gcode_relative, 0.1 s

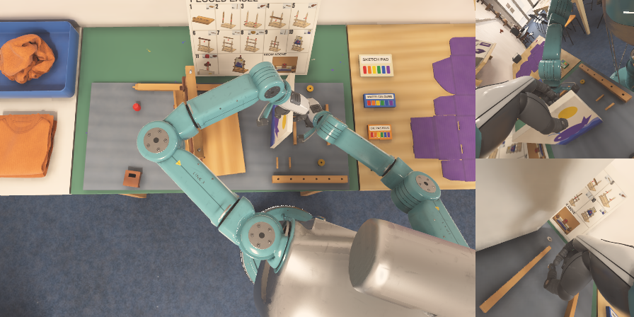R 497 184 33, 0 0 -100, 86 50 0, 4, tips 18 33 106, 18 60 108, 6 44 68. L 406 256 239, -5 11 -99, -33 94 12, 32, tips 15 -23 125, 24 -70 125, 7 -70 126. Base. Camera 83 302 1154, 17 5 -98, 33 -94 0

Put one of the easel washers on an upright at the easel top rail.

T1 G91 G1 X-0.6 Y-15.1 Z2.6 A0.0 B0.0 C0.5 S0.4
T2 G91 G1 X0.0 Y0.0 Z0.0 A0.0 B0.0 C0.0 S32.1
